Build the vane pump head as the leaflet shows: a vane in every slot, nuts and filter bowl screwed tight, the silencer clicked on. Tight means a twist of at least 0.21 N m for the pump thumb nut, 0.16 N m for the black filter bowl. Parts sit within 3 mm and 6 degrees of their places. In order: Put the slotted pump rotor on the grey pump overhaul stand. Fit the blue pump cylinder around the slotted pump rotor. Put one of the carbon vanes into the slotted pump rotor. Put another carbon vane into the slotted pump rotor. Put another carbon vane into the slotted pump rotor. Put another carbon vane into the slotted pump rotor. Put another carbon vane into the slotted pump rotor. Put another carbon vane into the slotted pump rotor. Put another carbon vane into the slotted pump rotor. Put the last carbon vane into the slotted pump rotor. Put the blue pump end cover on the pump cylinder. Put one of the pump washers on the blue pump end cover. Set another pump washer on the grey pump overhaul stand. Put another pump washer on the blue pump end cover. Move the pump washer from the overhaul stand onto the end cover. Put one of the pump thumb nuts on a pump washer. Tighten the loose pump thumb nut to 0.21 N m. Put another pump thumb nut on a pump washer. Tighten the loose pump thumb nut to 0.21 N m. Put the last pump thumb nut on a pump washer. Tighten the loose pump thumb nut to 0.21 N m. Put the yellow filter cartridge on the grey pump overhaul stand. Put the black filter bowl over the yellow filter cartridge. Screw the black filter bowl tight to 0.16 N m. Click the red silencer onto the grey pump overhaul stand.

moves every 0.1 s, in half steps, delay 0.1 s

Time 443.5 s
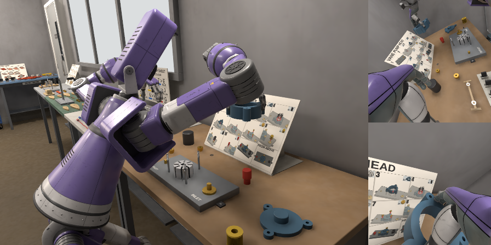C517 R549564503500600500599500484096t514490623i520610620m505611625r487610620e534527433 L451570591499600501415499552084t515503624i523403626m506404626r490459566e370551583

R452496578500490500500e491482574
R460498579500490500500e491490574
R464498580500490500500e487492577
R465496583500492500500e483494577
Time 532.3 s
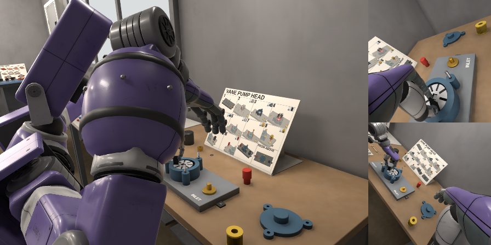C517 R498547368500600499559501581096t516468611i521625612m504625613r487626609e477552298 L484603481501600501402501518006t515469624i516440625m507456563r490457556e394549521

L500512500
L500512500
L498512499
L498512499
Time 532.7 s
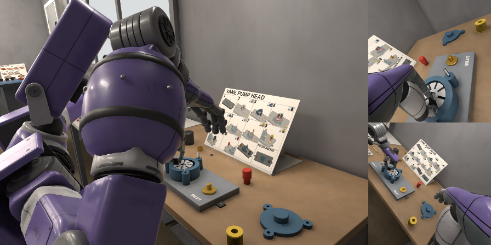C517 R498547368500600499559501581096t516468611i521625612m504625613r487626609e477552298 L484606481501600501402501518006t515469624i516440625m507456563r490457556e394551522

L500508500
L500504500
hold
hold
hold
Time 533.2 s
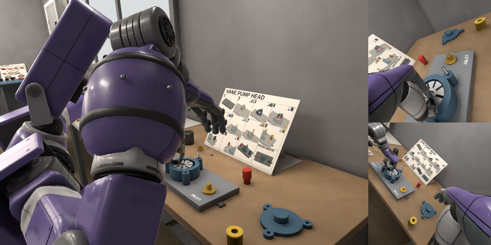C517 R498547368500600499559501581096t516468611i521625612m504625613r487626609e477552298 L484607481501600501402501518006t515469624i516440625m507456563r490457556e394551522

Lt501493498i501507498
Lt500501500i500501500
Li500499500
Lt500501500i500498500
Lt500501500i500498500
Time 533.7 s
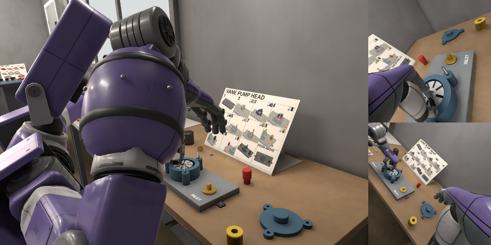C517 R498547368500600499559501581096t516468611i521625612m504625613r487626609e477552298 L484607481501600501402501518009t515471624i515438626m507456563r490457556e394551522

Lt500503500i500497500
Lt500506500i499493500m500499503r500501503
Lt500504500m500501504r500502506
Lm499501508r500502507
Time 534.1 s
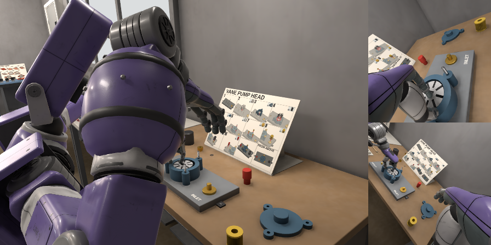C517 R498547368500600499559501581096t516468611i521625612m504625613r487626609e477552298 L484607481501600501402501518017t515476624i515432626m507456565r490459559e394551522

Lm499500505r500501506
Lm500500503
Lm500500502r500500502
L500488500m500500502
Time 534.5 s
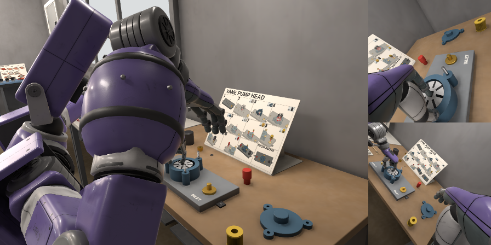C517 R498547368500600499559501581096t516468611i521625612m504625613r487626609e477552298 L484607481501600501402501518017t515476624i515430626m506457570r490460565e394551522

L497470501500498500500m500500502r500500501
L490452513500494500500m500500502
L481442531500488500500m500500502e465478501
L467446554498484499500e445486501
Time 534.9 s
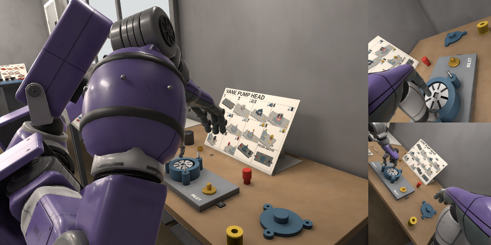C517 R499547368500600499559501581096t516468611i521625612m504625613r487626609e476552298 L482598484501600501401501513017t515476624i515430626m506457573r490460566e390548522

L454458570500480500500m500499502e428498503
L444476585499478502500m500499501e422514500
L439488590499480502500e419520497
L440496588499480502500
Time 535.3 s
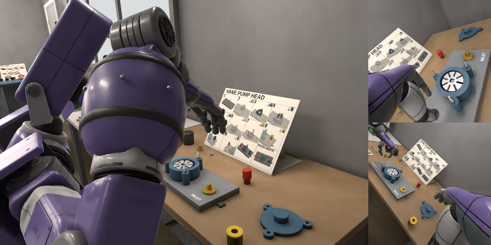C517 R498547368500600499559501581096t516468611i521625612m504625613r487626609e476552298 L471592500501600500400501499017t515476624i515430626m507456574r490460566e374550522

L438496587502480501500
L439498585502480501500
L442500584500478500500
L443504587499478502500
